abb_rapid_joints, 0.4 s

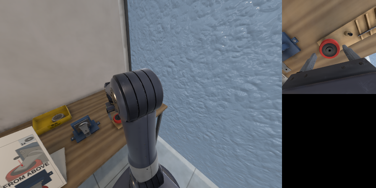R joints 17 15 98 1 67 -1, 411 -103 78, 1 1 -100, -27 -96 -1, 89. Torso joints 346. Base. Camera 1 91 585, 55 -57 -61, -72 -70 0
MoveAbsJ [16.7,15.2,97.7,0.5,66.8,-1.0], vmax, fine, tool0;
g_MoveTo 89.2;
Set_torso [346.0];
Set_base [0.0,0.0,0.0];

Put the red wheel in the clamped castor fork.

MoveAbsJ [16.8,16.8,99.6,0.6,63.4,8.8], vmax, fine, tool0;
Set_base [0.0,-0.1,0.0];
